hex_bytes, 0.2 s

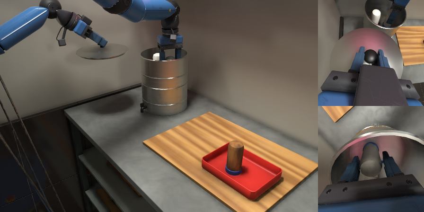R 38 402 1177, 0 100 0, -96 0 -29, 57. L -235 291 1152, 70 64 32, 41 0 -91, 33. Base. Camera 614, -1 45 89, 100 2 0

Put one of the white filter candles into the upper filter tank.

8007FB7FE7FD7F82D2661800800800800800800FD0800800800
